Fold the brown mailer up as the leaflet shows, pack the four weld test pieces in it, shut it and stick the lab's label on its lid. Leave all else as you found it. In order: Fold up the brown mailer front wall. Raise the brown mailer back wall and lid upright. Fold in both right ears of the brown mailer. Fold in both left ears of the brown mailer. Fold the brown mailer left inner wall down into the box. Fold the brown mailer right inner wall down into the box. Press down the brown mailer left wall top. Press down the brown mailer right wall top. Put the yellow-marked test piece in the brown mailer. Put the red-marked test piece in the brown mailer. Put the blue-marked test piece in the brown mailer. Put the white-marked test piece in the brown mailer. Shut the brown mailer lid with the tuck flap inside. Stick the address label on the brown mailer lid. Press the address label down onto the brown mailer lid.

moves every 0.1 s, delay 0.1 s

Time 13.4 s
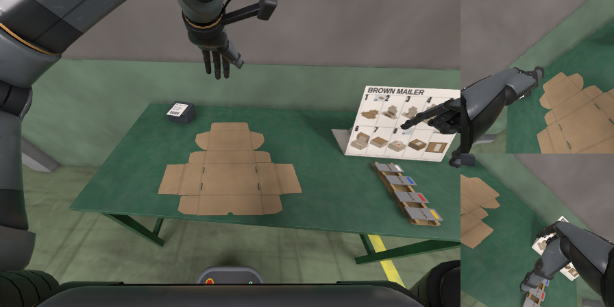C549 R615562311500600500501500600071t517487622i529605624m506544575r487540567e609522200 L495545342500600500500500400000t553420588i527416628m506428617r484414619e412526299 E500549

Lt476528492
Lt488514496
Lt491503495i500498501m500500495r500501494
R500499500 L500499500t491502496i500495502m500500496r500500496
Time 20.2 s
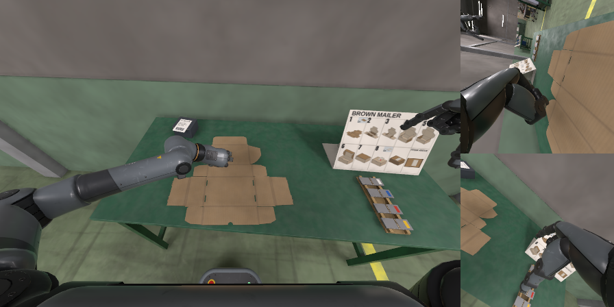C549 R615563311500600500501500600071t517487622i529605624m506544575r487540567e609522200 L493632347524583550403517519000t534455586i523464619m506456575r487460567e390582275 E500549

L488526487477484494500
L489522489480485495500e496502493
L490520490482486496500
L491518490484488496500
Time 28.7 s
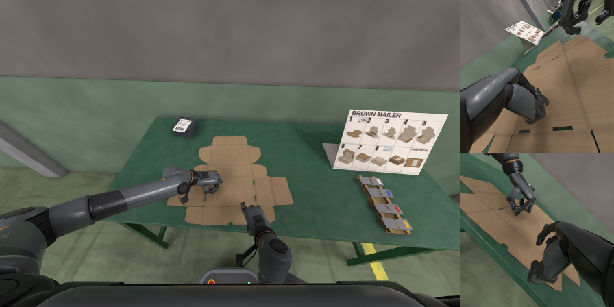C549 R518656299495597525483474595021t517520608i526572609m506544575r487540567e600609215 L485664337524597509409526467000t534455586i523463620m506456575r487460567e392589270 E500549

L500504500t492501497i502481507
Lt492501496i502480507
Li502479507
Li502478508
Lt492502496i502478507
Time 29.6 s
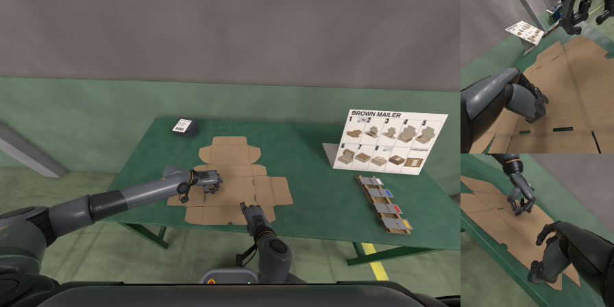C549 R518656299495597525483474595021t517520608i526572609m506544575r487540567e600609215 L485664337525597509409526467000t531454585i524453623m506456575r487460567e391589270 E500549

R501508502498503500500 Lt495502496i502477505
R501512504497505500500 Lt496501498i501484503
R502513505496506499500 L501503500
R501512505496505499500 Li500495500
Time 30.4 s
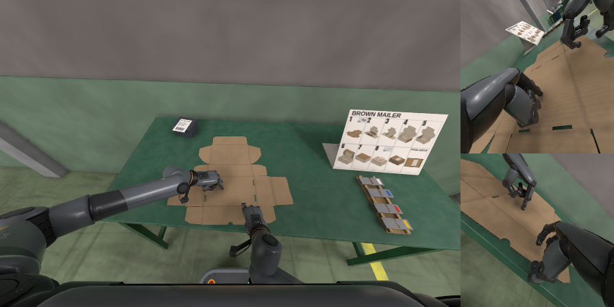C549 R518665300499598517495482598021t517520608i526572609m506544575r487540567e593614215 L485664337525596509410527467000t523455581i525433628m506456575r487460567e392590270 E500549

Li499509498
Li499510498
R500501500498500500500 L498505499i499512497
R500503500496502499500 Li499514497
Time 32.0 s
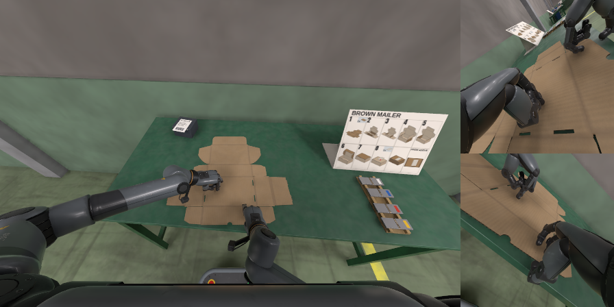C549 R519667299499600507499493600021t517520608i526572609m506544575r487540567e590616216 L485664337525596509410527467000t523456581i523457622m506456575r487460567e391590270 E500549

R500502501 Li500505497
R499502500
R499502500
hold
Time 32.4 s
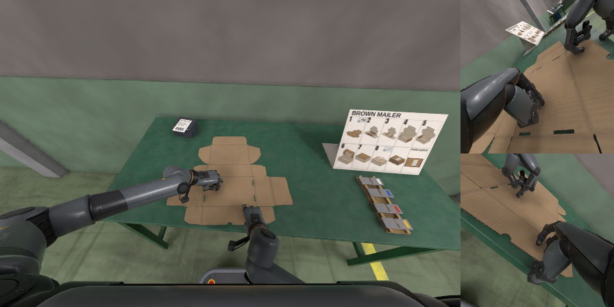C549 R518668299500600507499493600021t517520608i526572609m506544575r487540567e590616216 L485664337525596509410527467000t523456581i523458621m506456575r487460567e391590270 E500549

R500502501
Li500505498
R500500500
Li500506497
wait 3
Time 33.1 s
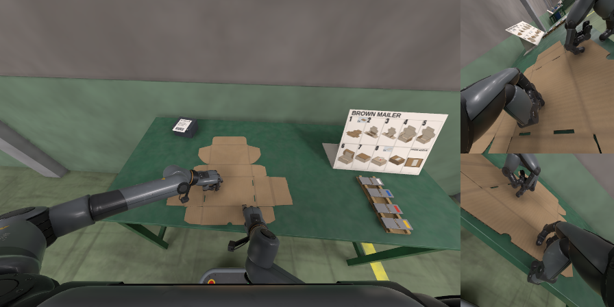C549 R519668299500600507499493600021t518520608i526572609m506544575r487540567e590616216 L485664337525596509409527467000t523456581i523460620m506456575r487460567e391590270 E500549

hold
Li500505497
R499500501
R500500502
R500500503 Li500504498
hold
R500501502 Li500504498
R500501502 Li500504498
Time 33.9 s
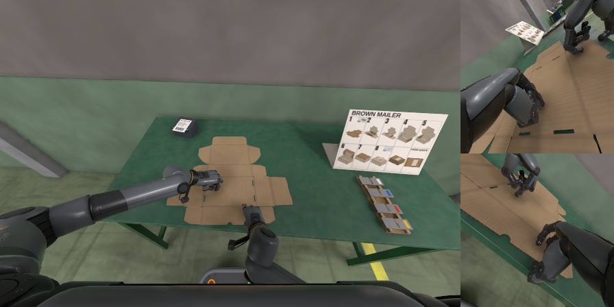C549 R519668300500600507499493600021t518520608i526572609m506544575r487540567e590616217 L485664337525596509409526467000t523456581i523461620m506456575r487460567e391590270 E500549

R500501503
hold
R499501502
R499500503
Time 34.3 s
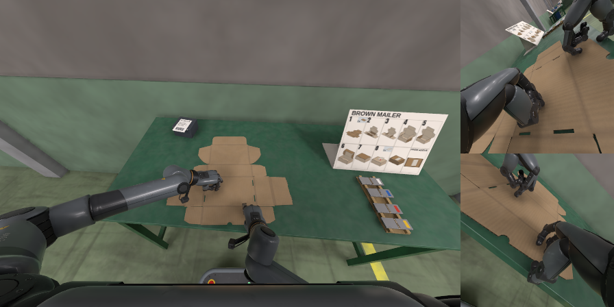C549 R519668301500600507499493600021t518520608i526572609m506544575r487540567e590616217 L485664337525596509409526467000t523456581i523461620m506456575r487460567e391590270 E500549

hold
R500501503
hold
R500500502
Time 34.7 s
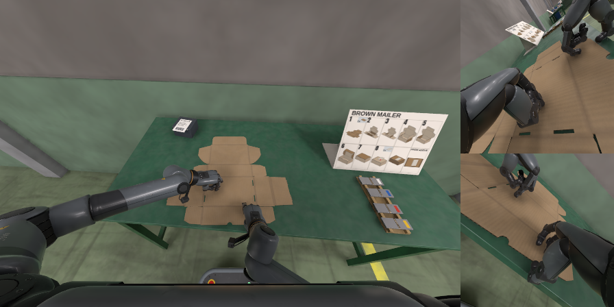C549 R519668302500600507499493600021t517520608i526572609m506544575r487540567e590617218 L485664337525596509409526467000t523456581i523461620m506456575r487460567e391590270 E500549

R500500502
R500500503t499501500
hold
R499501502
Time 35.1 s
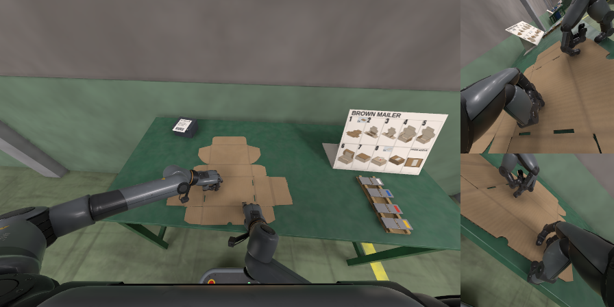C549 R519668302500600507499493600022t517520608i526572609m506544575r487540567e590617218 L485664337525596509409526467000t523456581i523461620m506456575r487460567e391590270 E500549

R499501503
R500500501
hold
Rt501502499
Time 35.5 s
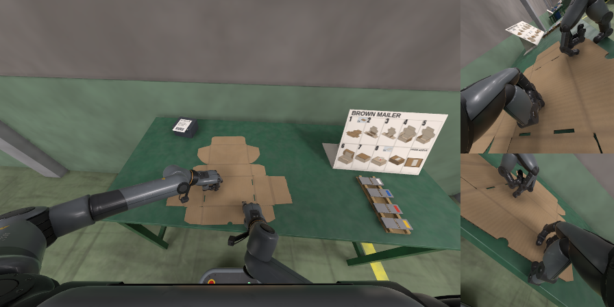C549 R519668303500600507499493600021t517520608i526572609m506544575r487540567e590617218 L485664337525596509409526467000t523456581i523462619m506456575r487460567e391590270 E500549

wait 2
Li500503499
hold
L499505499i500502499
R499500502
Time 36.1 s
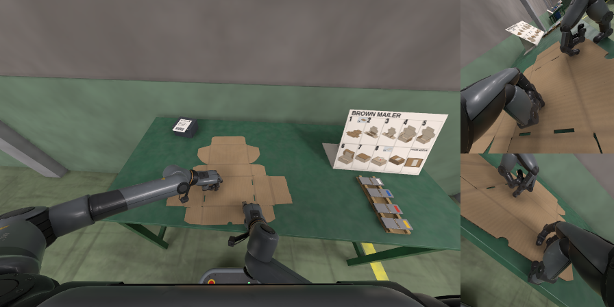C549 R519668303500600507499493600021t517520607i526572609m506544575r487540567e590617218 L485664337525596509409526467000t523457581i523461620m506456575r487460567e391589270 E500549

R500499502
R500498502 Li500501499
R500498502 L499504499
R500497502
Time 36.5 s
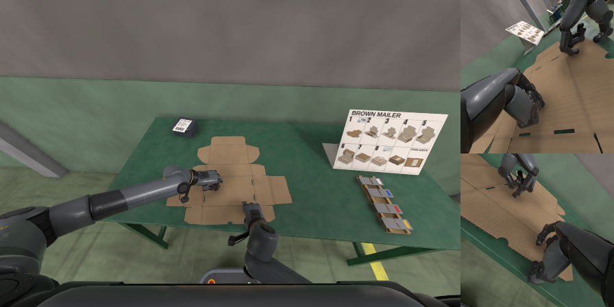C549 R519667303500600507499493600021t517520608i526572609m506544575r487540567e589617219 L485664337525596509409526467000t523456581i523462619m506456575r487460567e391590270 E500549

R500497501 L499505499
R500497501
R500498500t500499500
R499497501
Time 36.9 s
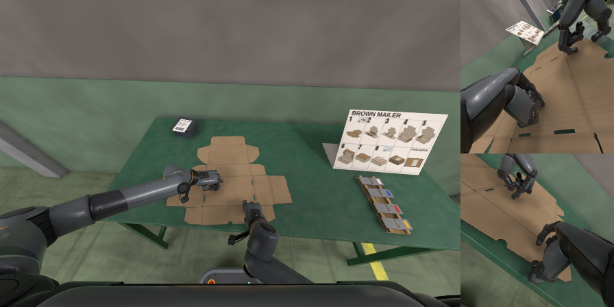C549 R519666303500600507499493600020t518521607i526572609m506544575r487540567e589617219 L485664337525596509409526467000t523456581i523462619m506456575r487460567e391590270 E500549

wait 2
Li500501500
hold
R500500500t500498500i500502500
R497498498502501500500t500492503i501507503
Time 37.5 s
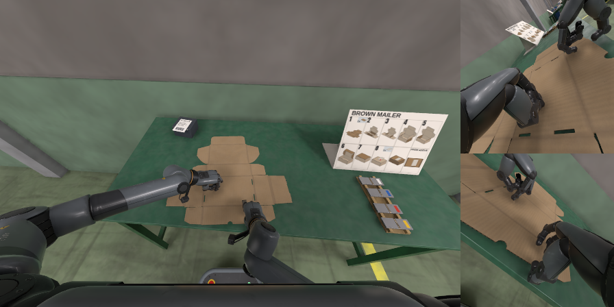C549 R519665303500600507499493600021t517520607i526573609m506544575r487540567e589617219 L485664337525596509409526467000t523456581i523462619m506456575r487460567e391590270 E500549

R493496495506501500500t500487510i501513510
R491495493508500500500t500487512i501510511 L499504499
R491495492508500500500
R492496492508501500500i500503503 Li500501500
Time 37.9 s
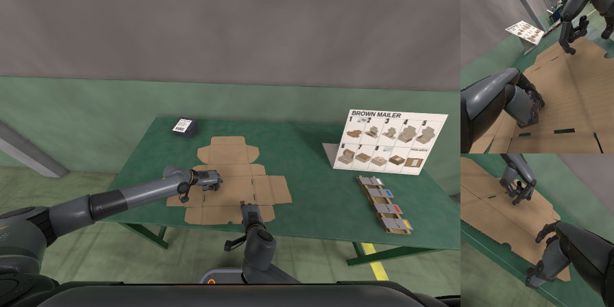C549 R515663301500599517500483599041t517506619i527585620m506544575r487540567e588617215 L485664337525597509409526467000t523456581i523462619m506456575r487460567e391589270 E500549

R492496492508500500500 Li500500499
R492497495507500500500 Li500499500
R494499500507500500500
R495501503506500500500
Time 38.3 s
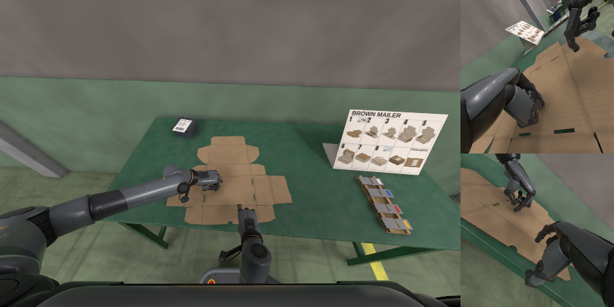C549 R512662299500596528501472596043t517506620i527587621m506544575r487540567e587616213 L485664337525597509409526467000t523456581i523461619m506456575r487460567e391590270 E500549

R495501504506500500500
R494500503506500500500 L499505499i500501500
R494500503505500500500
R494500504505500500500t500501500 L499504499
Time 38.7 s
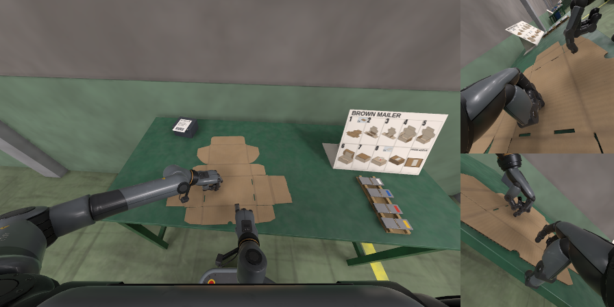C549 R510662300500593536501464593045t517504620i527587621m506544575r487540567e586617214 L485664337525596509409526467000t523456581i523462619m506456575r487460567e391590270 E500549

R495501505506500500500t500502500
R497502505t501503500 L500505499
R498503505502500501500t503505500
R499503505
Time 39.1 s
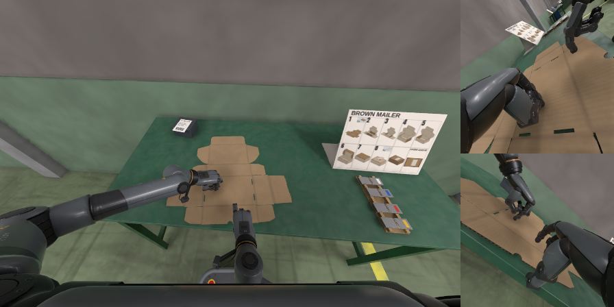C549 R508661301500591540500460591046t513502620i527587621m506544575r487540567e585618214 L485664338524596509409526467000t523456581i523462619m506456575r487460567e391590271 E500549

Rt505506499
Rt506506499 L499506499
R500501505t507507499
R499498505
R499495505t505507499
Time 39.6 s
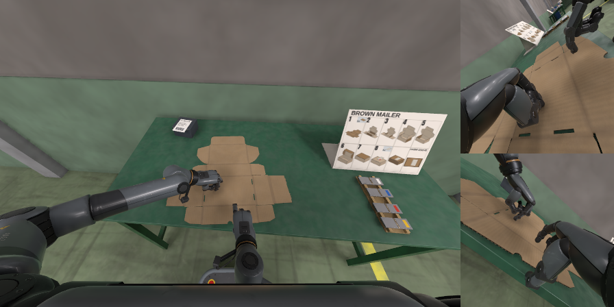C549 R508661301500592540500460592045t517503620i527587621m506544575r487540567e585618214 L485664337525596509409526467000t523456581i523462619m506456575r487460567e391590271 E500549

R499494506
R499496507t501504499 L499505499i500499500
R499498507t498498500 Li500499500
R498499508t497496501
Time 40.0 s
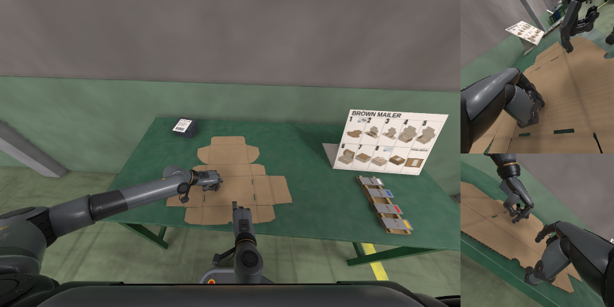C549 R508659303500591541501459591039t520509619i527587621m506544575r487540567e585618214 L485664337525596509409526467000t523456581i523461619m506456575r487460567e391590270 E500549

R498499508 Li500501500
R498499505
R499500502t499499500
hold
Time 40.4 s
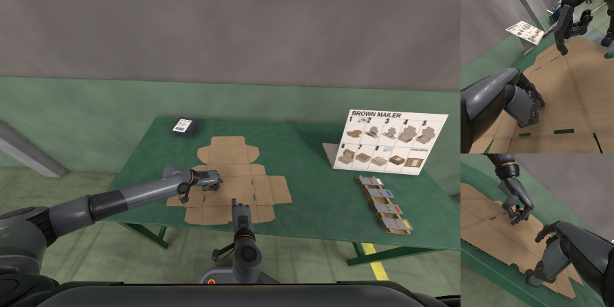C549 R507659305500591542501458591043t517506620i527587621m506544575r487540567e584619216 L485664337525596509409526467000t523456581i523462619m506456575r487460567e391590270 E500549

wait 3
R500501500
R500502500
R500502501
R500502501
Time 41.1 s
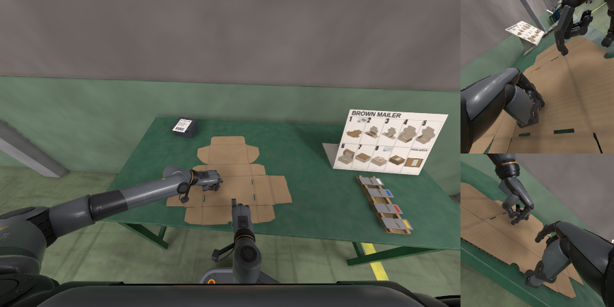C549 R507659305500591542501458591043t517505620i527587621m506544575r487540567e584619216 L485664337525596509409526467000t523456581i523462619m506456575r487460567e391590270 E500549

hold
R499502500
hold
R500502501
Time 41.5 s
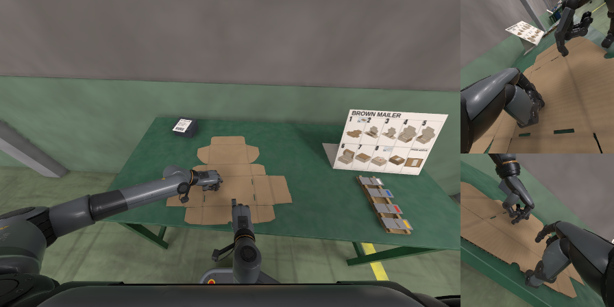C549 R507660305500591542501458591043t517505620i527587621m506544575r487540567e584619216 L485664337525596509409526467000t523456581i523462619m506456575r487460567e391590270 E500549

hold
hold
R500501500
R500502500 Li500499500
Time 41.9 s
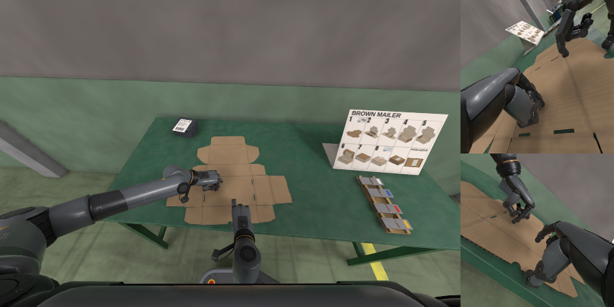C549 R507660305500591542501458591043t517505620i527587621m506544575r487540567e584619216 L485664337525596509409526467000t523456581i523462619m506456575r487460567e391590270 E500549

hold
R500501501
R500500501 Li500501500
L499504499
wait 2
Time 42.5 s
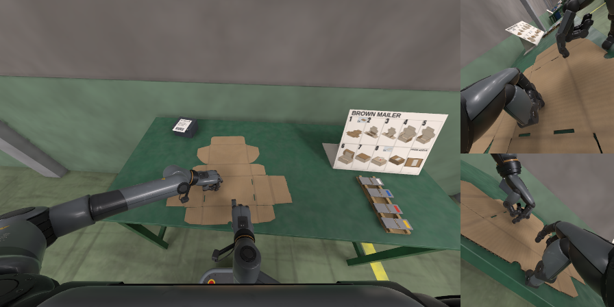C549 R507661305500591542501458591043t517505620i527587621m506544575r487540567e584619216 L485664337525596509409526467000t523456581i523462619m506456575r487460567e391590270 E500549

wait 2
R500501499
hold
R500502499
hold
R500502500
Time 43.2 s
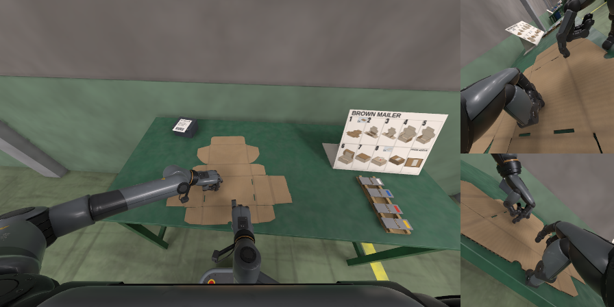C549 R507661304500591542501459591042t517507620i527587621m506544575r487540567e584619216 L485664337525596509409526467000t523456581i523461619m506456575r487460567e391590270 E500549

R500503500
Rt500498500
hold
R500502501t500497500
Rt500496500
hold
Rt500496501
hold
Rt501496501
Rt501495500
R500502501t501495500
R500502502
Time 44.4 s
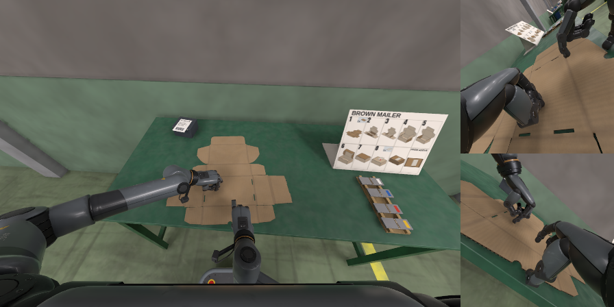C549 R507661304500591541501459591042t517507620i527587621m506544575r487540567e584619216 L485664337525596509409526467000t523456581i523462619m506456575r487460567e391590270 E500549

R500502503t501495500 Li500499500
R500502504 Li500499500
hold
R500503503 Li500501500
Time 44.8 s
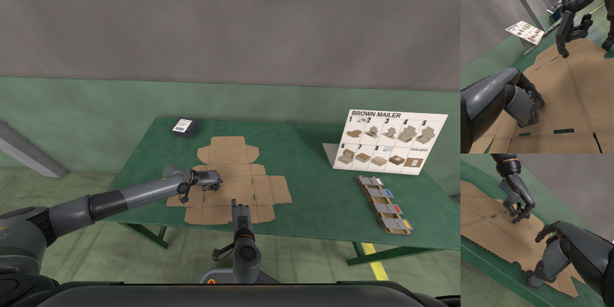C549 R507661305499591541501459591045t517504620i527587621m506544575r487540567e583619216 L485664337525597509409526467000t523456581i523461619m506456575r487460567e391590270 E500549

hold
Rt501499500 L499505500
Rt501500501 Li500501499
R500503502
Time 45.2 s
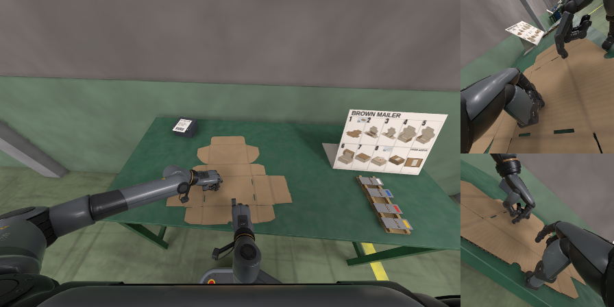C549 R507661306499591541501459591046t517503619i527587621m506544575r487540567e583619217 L485664337525596509409526467000t523456581i523462619m506456575r487460567e391590271 E500549

Rt501501501
hold
Rt501501500 Li500502500
hold
Li500502499
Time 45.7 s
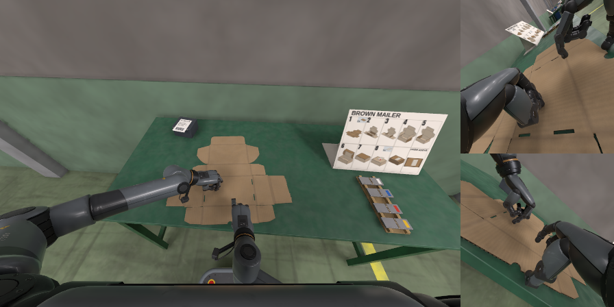C549 R507661306499591541501459591044t517505620i527587621m506544575r487540567e583619217 L485664337525596509409526467000t523456581i523462619m506456575r487460567e391590271 E500549

Rt500501500
Li500502499
hold
R500502502
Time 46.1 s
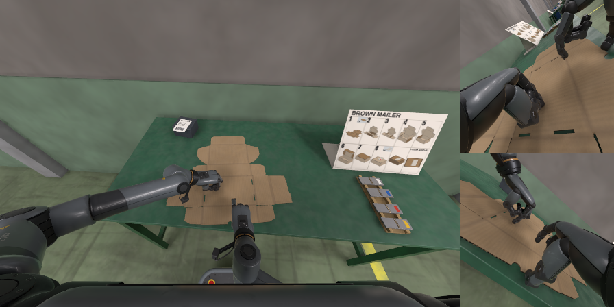C549 R507661306499591541501459591043t517506620i527587621m506544575r487540567e583619216 L485664337525596509409526467000t523456581i523462619m506456575r487460567e391590270 E500549

hold
R500501503 L499505499i500501499
Rt500499500
R501500502
R501499502 Li500501500
